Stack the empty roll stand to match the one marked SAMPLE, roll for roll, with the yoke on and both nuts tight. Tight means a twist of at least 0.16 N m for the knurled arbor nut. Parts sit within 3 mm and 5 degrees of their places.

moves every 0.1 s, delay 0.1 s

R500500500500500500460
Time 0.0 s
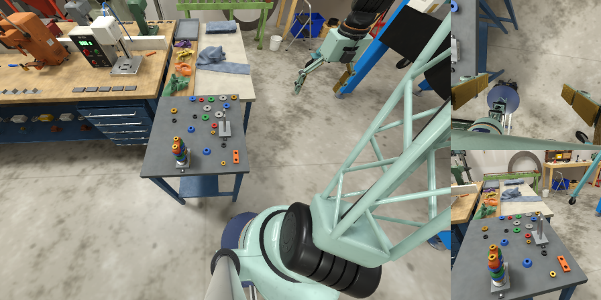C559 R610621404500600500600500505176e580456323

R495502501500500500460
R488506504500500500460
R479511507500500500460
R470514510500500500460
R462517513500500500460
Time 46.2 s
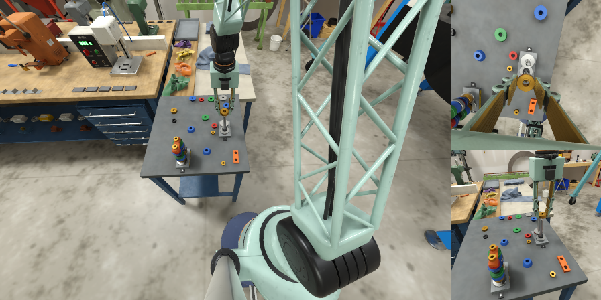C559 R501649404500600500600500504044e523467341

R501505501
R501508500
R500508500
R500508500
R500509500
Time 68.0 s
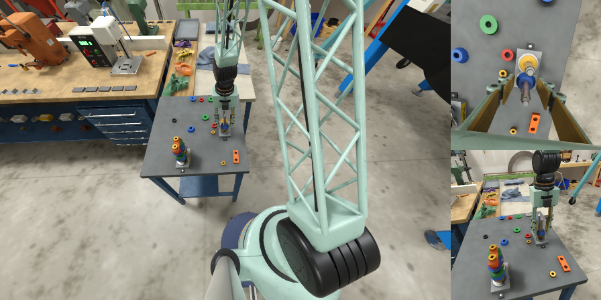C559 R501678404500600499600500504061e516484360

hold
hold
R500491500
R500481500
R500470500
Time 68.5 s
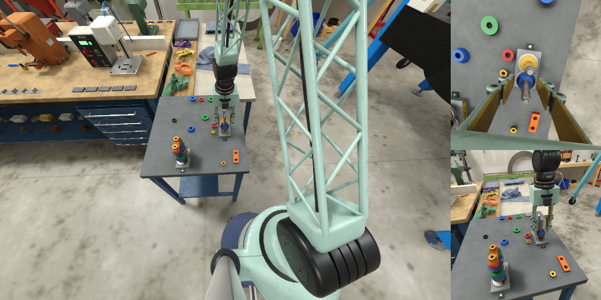C559 R501675404500600499600500504061e517483359

R500464501
R500463500
R501466501
R500477507
R501489514
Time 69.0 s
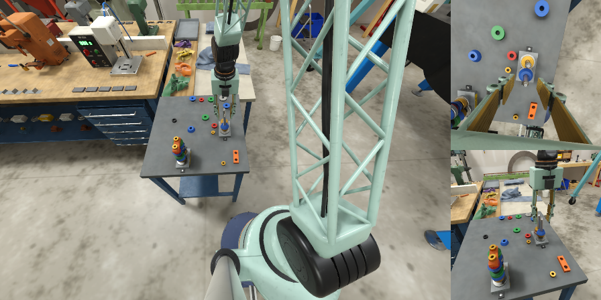C559 R501656404500600500600500504061e521471347

R501502527
R502511536
R502517545
R503519550
R503521551
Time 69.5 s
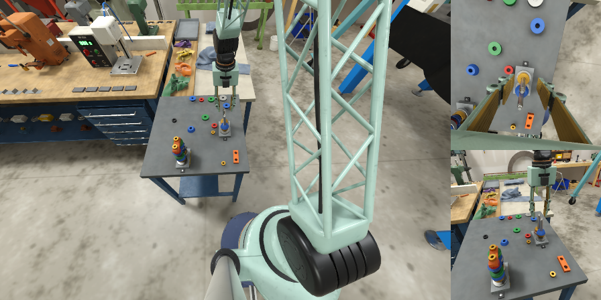C559 R502660423500600498600500504061e522478355

R503522551
R503522550503500500500
R503522550
R502522546
R502523541
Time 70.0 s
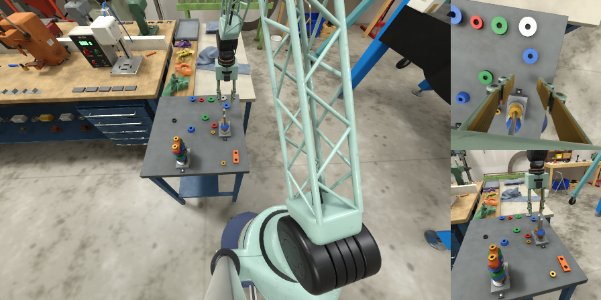C559 R504671450500600497600500505061e523497374

R501521533
R501519524504500500505
R500515515
R500511507
R500505502
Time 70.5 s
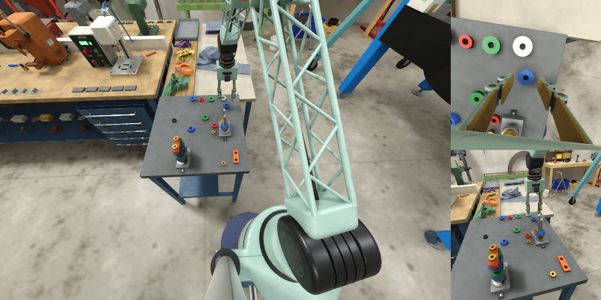C559 R504682464500600499600500505066e523512385

R500501500
hold
hold
hold
hold
R500508499
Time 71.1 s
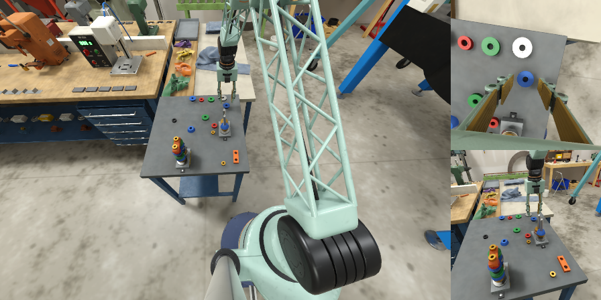C559 R505682464500600501600500505066e523512385

R500516499
R500520499
R500518499
R500514499500500500500
R500509500
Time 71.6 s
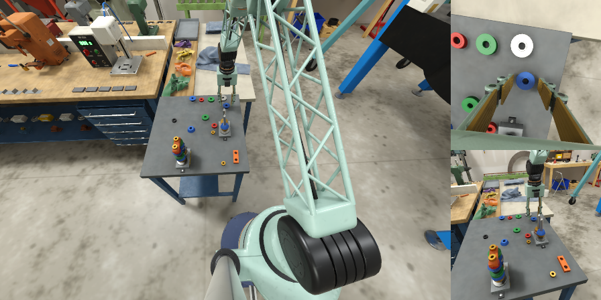C559 R505690464500600500600500505066e522517388

R500504500
hold
hold
hold
R500500500500500500476
hold
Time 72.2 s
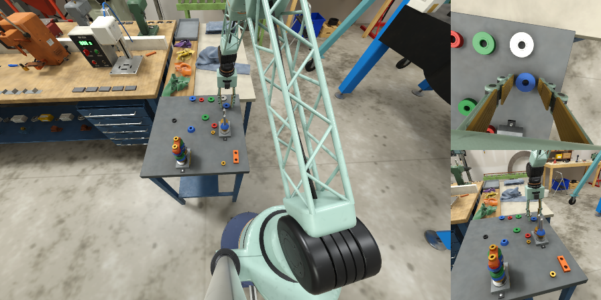C559 R505692464500600500600500505066e522518389

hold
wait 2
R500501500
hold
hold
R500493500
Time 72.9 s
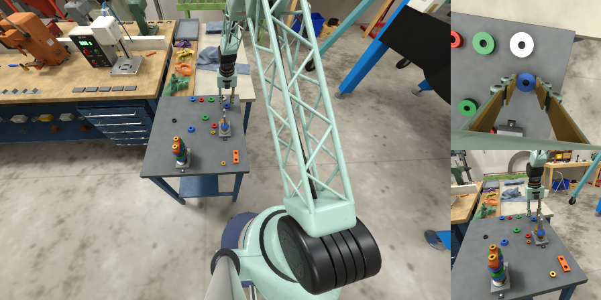C559 R505692464500600500600500505050e522518389

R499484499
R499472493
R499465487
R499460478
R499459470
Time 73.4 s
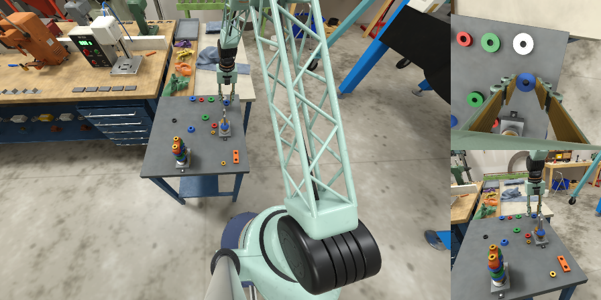C559 R504682461500600501600500505051e522509383

R498460464
R497463462
R497465461
R497467461
R496468460
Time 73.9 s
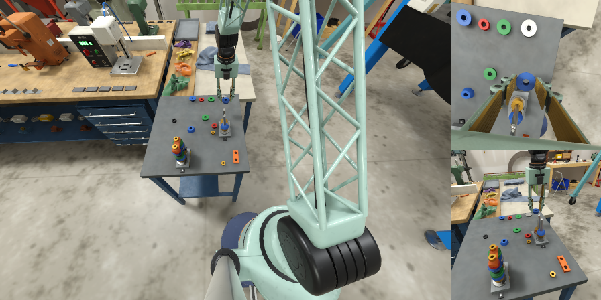C559 R503660442500600503600500504050e523486365

R496469461
R497473464
R498480468
R498492474
R498501480
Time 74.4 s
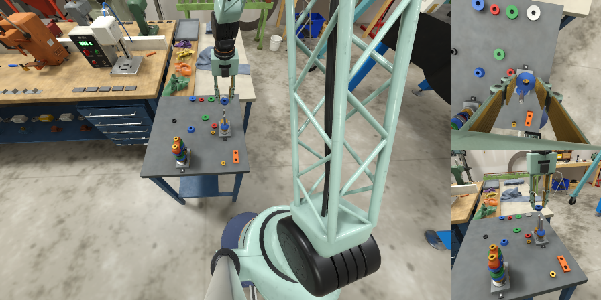C559 R501645420500600502600500504050e523469345

R499508489
R500508496
R500505499
hold
R500500500
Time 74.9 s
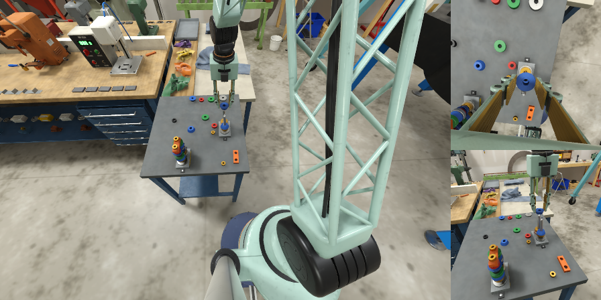C559 R500647415500600500600500505050e523470345

hold
hold
R500503499
R500506499
R500508500
R500508500
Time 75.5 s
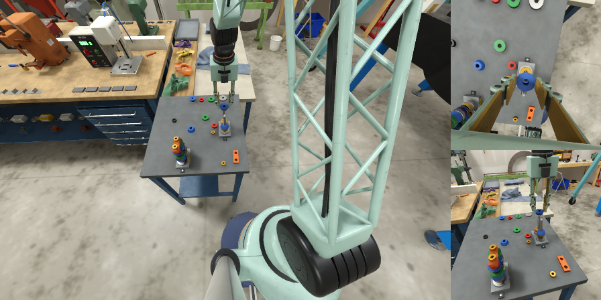C559 R500649415500600500600500505050e522471347

R500509500
R500511500
R500515500
R500520500
R500527500
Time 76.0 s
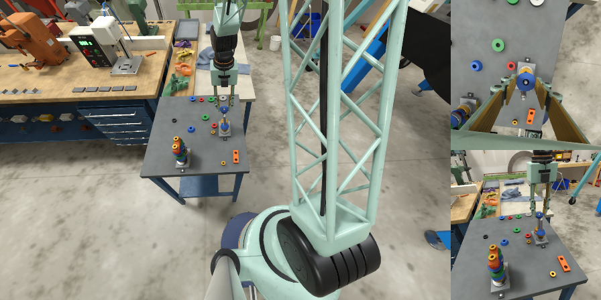C559 R500656415500600500600500505050e521475352

R500531500
R500531501
R500527500
R500520500
R500513500
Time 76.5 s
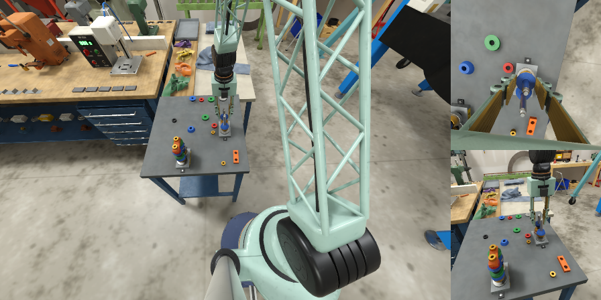C559 R500671415500600500600500505050e518483360

R500506500
R500503500500500500515
R500502500500500500511
hold
hold
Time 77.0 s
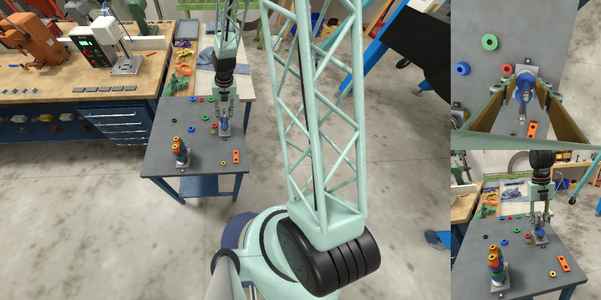C559 R500675415500600500600500505061e517486362

hold
hold
R500492500
R500483500
R500473500
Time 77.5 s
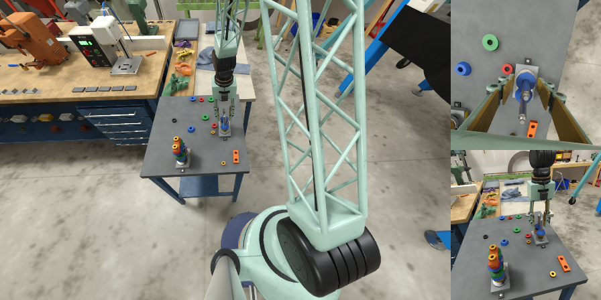C559 R500671415500600500600500505061e518484360

R500466500
R500461499
R498459500
R490463506
R482469512
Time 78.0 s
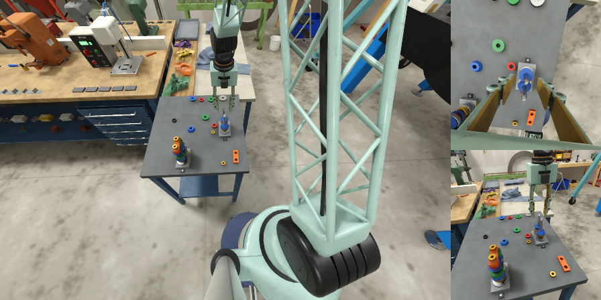C559 R499650416500600501600500505061e521472348

R474479517
R468489521
R466505522
R468521521
R471533520
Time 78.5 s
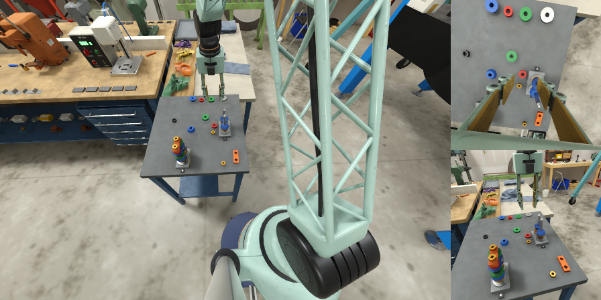C559 R483648427501600499600499504061e512478352

R474540518
R477544515
R480545513
R483542511
R486539509502500502505
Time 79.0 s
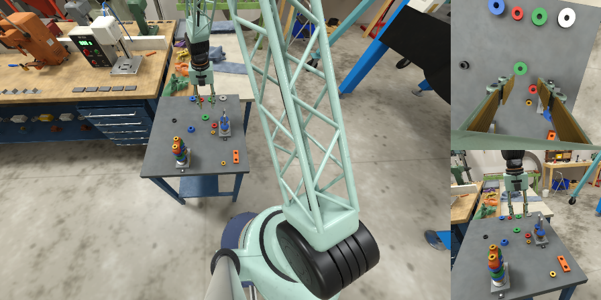C559 R472668434501600498600499504061e503493364

R489533507
R492526505
R495517503
R498512501
hold
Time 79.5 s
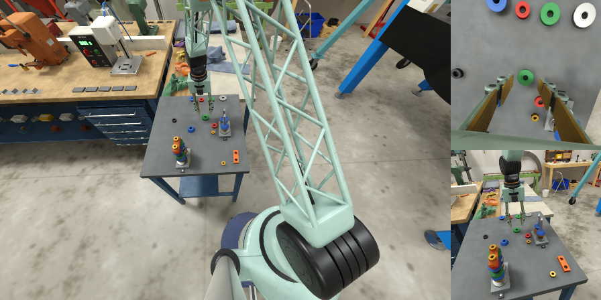C559 R468683437500600499600500504066e498505371

R500502500
hold
hold
R499508500
R499516500
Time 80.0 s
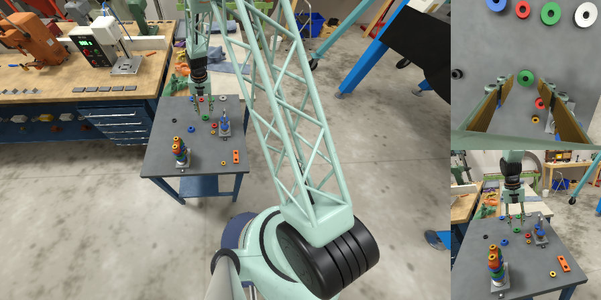C559 R467684437500600500600500504066e498505372

R499521500
R500518500
R500513500
R500509500
R500504500
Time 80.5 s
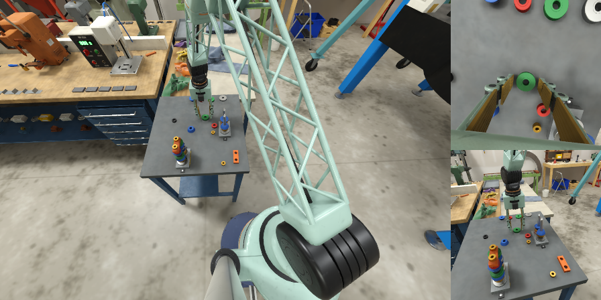C559 R467693437500600500600500504066e496511375

R500501500
hold
hold
R500500500500500499476
hold
R499501500500500500500
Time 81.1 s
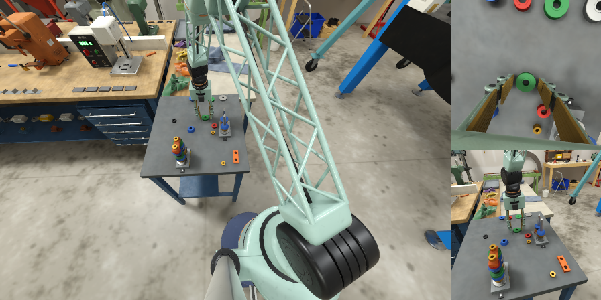C559 R467694437500600500600500504066e495512376

hold
hold
hold
hold
hold
R501493500
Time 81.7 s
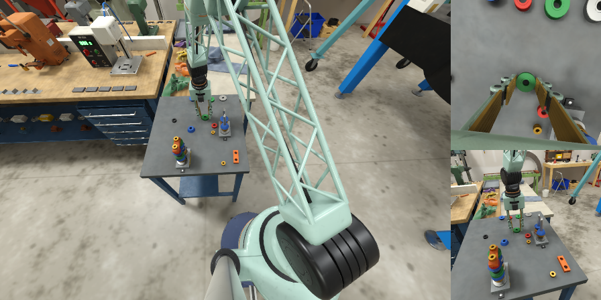C559 R467694437500600500600500504050e495512376

R502484498
R505475494
R508469491
R511462489
R514457486
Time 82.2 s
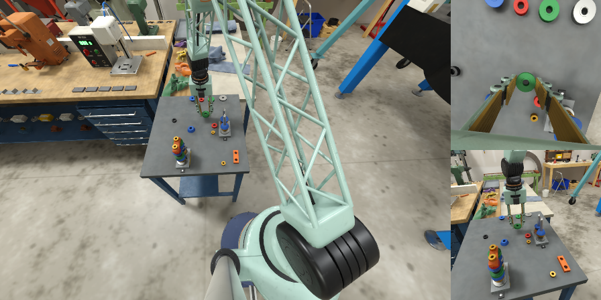C559 R470679434500600502600500504050e500500368

R515455485
R516454484
R517455484
R518457483
R520460480
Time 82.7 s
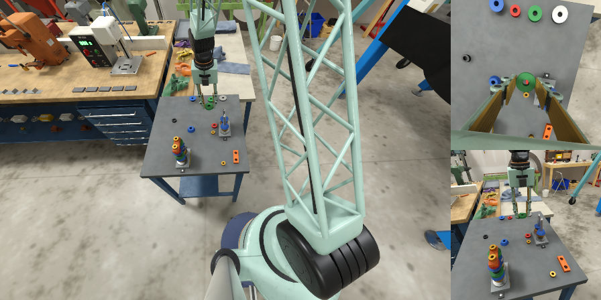C559 R478657426499600502600501505050e508483356

R523464477
R526476474
R528488472
R528499474
R525506477
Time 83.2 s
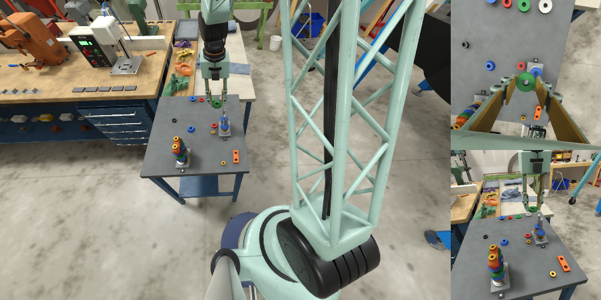C559 R492643412499600502600501505050e518468341

R519509481
R514510486
R509509492
R504508496
R501505498
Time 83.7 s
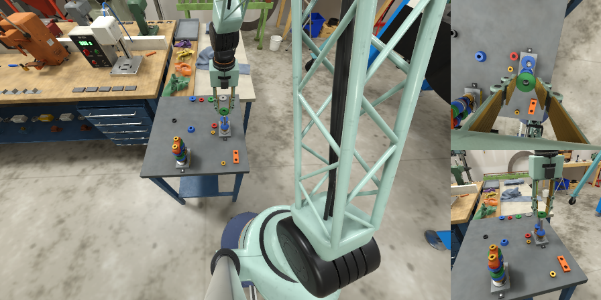C559 R501648404500600500600500504050e522466340

hold
hold
R501502500
R502505500
R502508500
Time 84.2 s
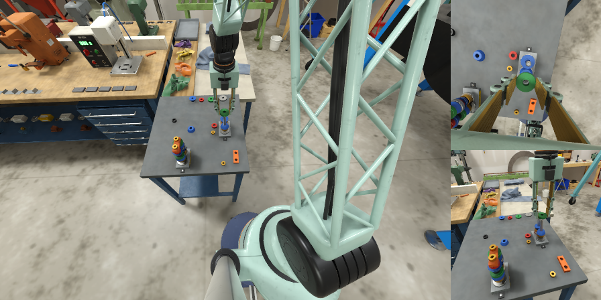C559 R501649404500600500600500504050e522467341

R501509500
R500509500
R500509500
R500511500
R500514500
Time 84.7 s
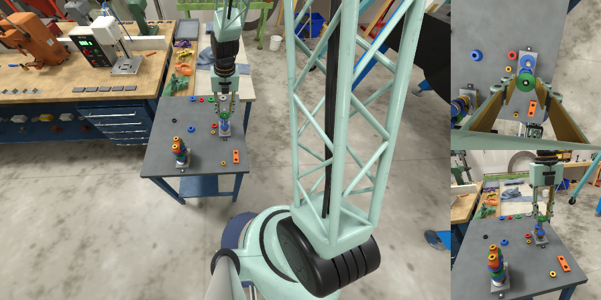C559 R501655404500600500600500504050e521470345

R500520500
R500525500
R501527500
R501525500
R501519500
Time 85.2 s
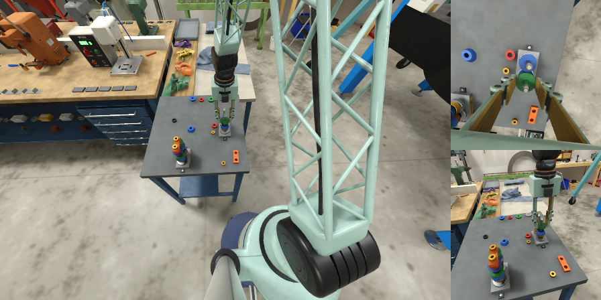C559 R501667404500600500600500505050e519476352

R501513500
R501507500
R501502500500500500515
R500500500500500500511
hold
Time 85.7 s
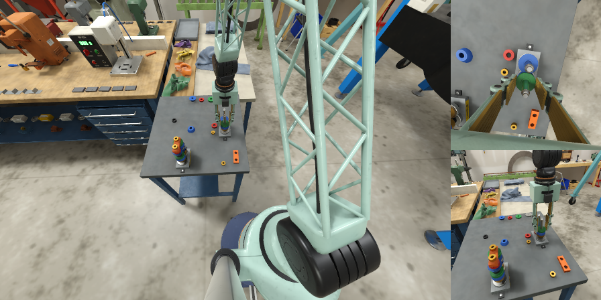C559 R501672404500600500600500504050e517480356

hold
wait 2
R500500500
hold
hold
R500492500
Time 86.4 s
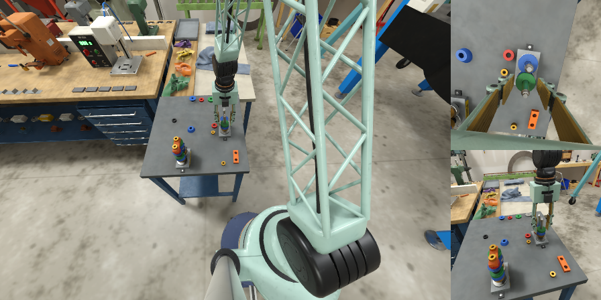C559 R501672404500600500600500505062e517480356

R500482501
R500470500
R499464501
R498461502
R496462506499499500500
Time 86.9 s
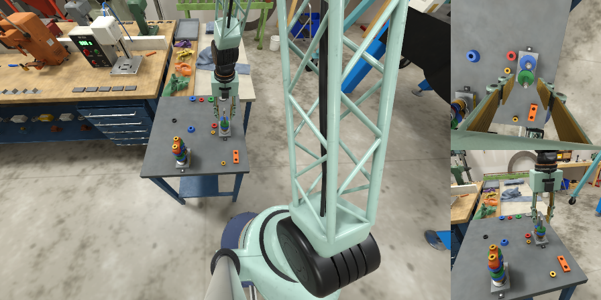C559 R501658404500600501600500504062e520473348

R489467518499496500500
R482475531499493499500
R477486541499490499500
R474496545500488500500
R474508547500488500500
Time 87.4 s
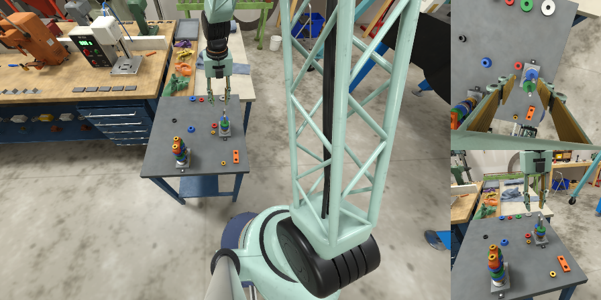C559 R491644421501600500598500519062e518472347

R474516547501488500500
R475522545502487501500
R476524542502487502500
R476527543502487501500
R476529543502488501500
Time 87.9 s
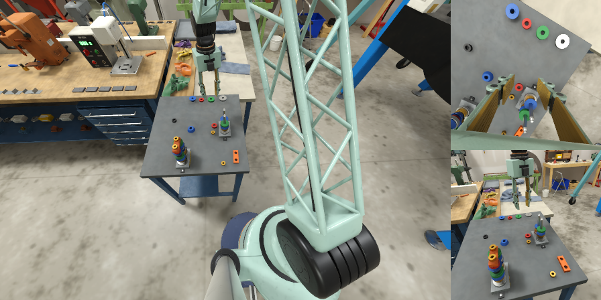C559 R479653443501600498592500540062e511487361

R476529542503488501500
R477528542503487502500
R476528542503487502500
R476529543503488501490
R478529539503489501500
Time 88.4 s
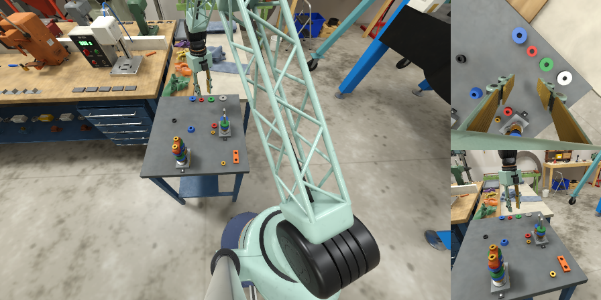C559 R465669468501600498578501563062e500517381

R481528533503491502500
R485525526503494502500
R488522519503497501500
R493518512
R497513506
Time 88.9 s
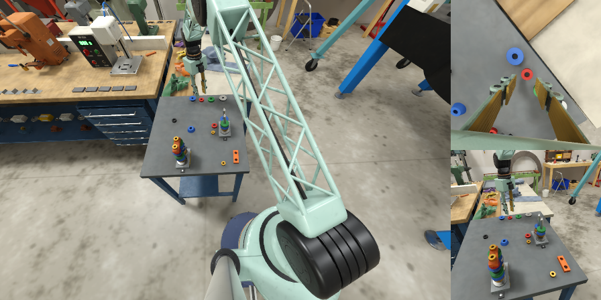C559 R458681481501600498571501570052e496534389

R499506502
hold
R500501500
hold
hold
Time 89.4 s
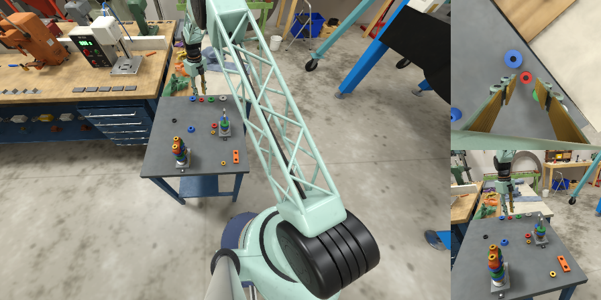C559 R457683482500600500571500570052e495536389

hold
R500508500
R500517501
R500521501
R500518500
R500513500
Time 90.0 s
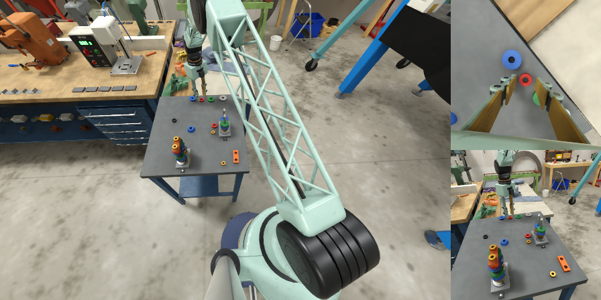C559 R457690482501600500571500570052e495541391

R500509500
R500505500
R500502500
hold
R500501500500500500476
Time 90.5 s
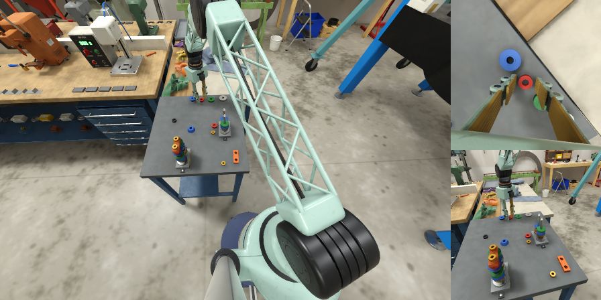C559 R457694482500600500571500570052e494543392

hold
hold
hold
hold
hold
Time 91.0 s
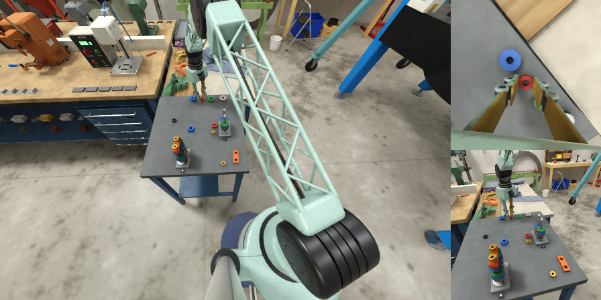C559 R457694482500600500571500570037e494543392

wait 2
R501492498
R503485495
R508478487500502500500
R514477479499505500500
R520474470499508500500
